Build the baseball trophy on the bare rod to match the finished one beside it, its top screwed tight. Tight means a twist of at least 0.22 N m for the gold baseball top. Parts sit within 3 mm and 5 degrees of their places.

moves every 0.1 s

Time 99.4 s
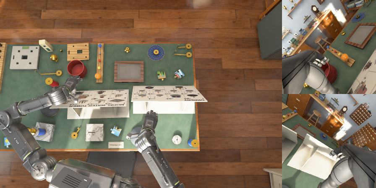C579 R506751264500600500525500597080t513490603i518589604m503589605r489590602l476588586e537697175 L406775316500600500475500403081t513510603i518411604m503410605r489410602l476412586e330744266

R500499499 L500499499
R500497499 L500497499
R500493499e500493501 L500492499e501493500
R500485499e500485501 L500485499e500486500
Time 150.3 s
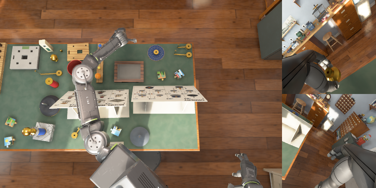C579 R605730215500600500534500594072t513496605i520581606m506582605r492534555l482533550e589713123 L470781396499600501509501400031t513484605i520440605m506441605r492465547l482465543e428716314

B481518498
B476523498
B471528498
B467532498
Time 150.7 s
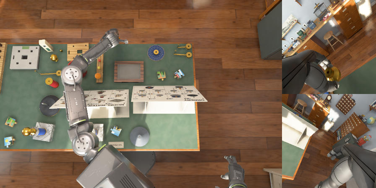C579 R591730212500600500535500594072t513496605i520581606m506582605r492534555l482533550e574713120 L457781395499600501509501400031t513484605i520440605m506441605r492465547l482465543e415716312

L498500500 B463536497
B460540496
B456543496
B453545496
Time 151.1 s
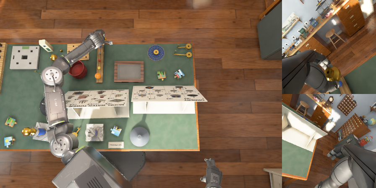C579 R566730209500600500536500593072t513496605i520581606m506582605r492534555l482533550e549713118 L435781393499600501508501400031t513484605i520440605m506441605r492465547l482465543e392716311

B452547496
B451548496
B449549496
B449550495
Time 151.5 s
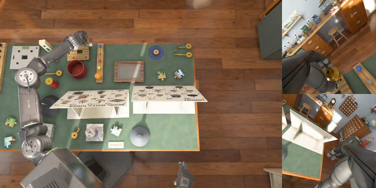C579 R540729206500600500537500593072t513496605i520581606m506582605r492534555l482533550e518713114 L410781391500600501506501400031t513484605i520440605m506441605r492465547l482465543e363717310

Lt501479495i499511498m499508498r499499500 B449549495
B450548496
B451547496
B454546496
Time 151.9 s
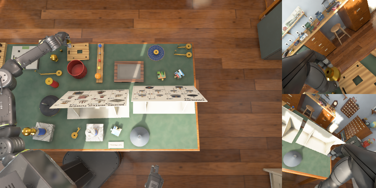C579 R506729202500600500538500592072t513496605i520581606m506582605r492534555l482533550e487713111 L379781389500600501505501400031t513483605i520439606m505440605r491464547l482465543e334717309

B456543496
B459539496
B463536497
B467533497
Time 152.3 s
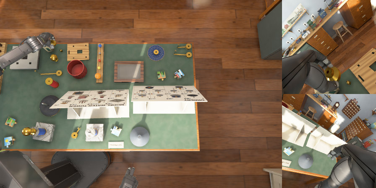C579 R480729200501600500539500592072t513496605i520581606m506582605r492534555l482533550e461713109 L356781389500600501504501400031t513483605i520439606m505440605r491464547l482465543e311717308

B471528498
B475523498
B481519498
B486514499
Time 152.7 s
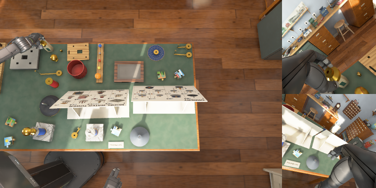C579 R465729199501600500540500592072t513496605i520581606m506582605r492534555l482533550e445713108 L342781388500600501503501400031t513483605i520439606m505440605r491464547l482465543e296717308

B491508499
hold
hold
hold
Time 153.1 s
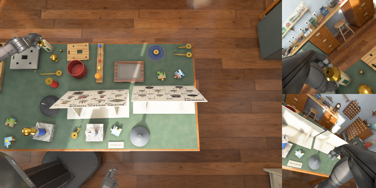C579 R462729198500600500540500592072t513496605i520581606m506582605r492534555l482533550e442713107 L339781388500600501503501400031t513483605i520439606m505440605r491464547l482465543e293717308

hold
hold
hold
hold
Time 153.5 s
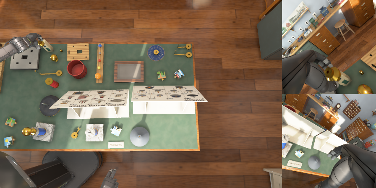C579 R462729198500600500540500592072t513496605i520581606m506582605r492534555l482533550e442713107 L339781388500600501503501400031t513483605i520439606m505440605r491464547l482465543e293717308

hold
hold
L505497488500502500500
L511494476500505500500
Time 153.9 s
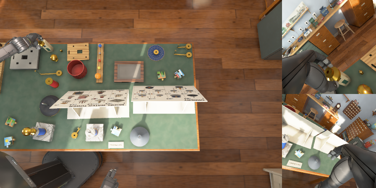C579 R463730198500600500540500592072t513496605i520581606m506582605r492534555l482533550e442713107 L340781387500600501502501400031t513483605i520439606m505440605r491464547l482465543e293716308

L519491461500509500500
L526489452500512499500
L531488446500513499500
L533487443499514499500
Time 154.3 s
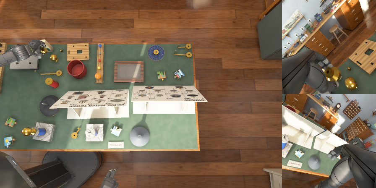C579 R462729198500600500540500592072t513496605i520581606m506582605r492534555l482533550e442713107 L348778373500600501491501400031t513483605i520439606m505440605r491464547l482465543e286715306

L534486442499514500500e493493497
L533486442499514500500e497491498
L533485442499514500500
L534485442499514500500
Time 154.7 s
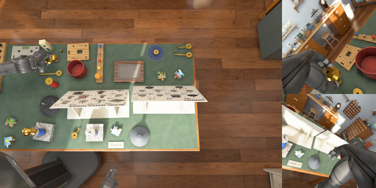C579 R463730198500600500540500592072t513496605i520581606m506582605r492534555l482533550e442713107 L360773354500600501475501403031t513483605i520439606m505440605r491464547l482465543e284713305

L535484441499515500500
L535483441499515500500
L534482442499514500500
L533481443499514500500e518490505
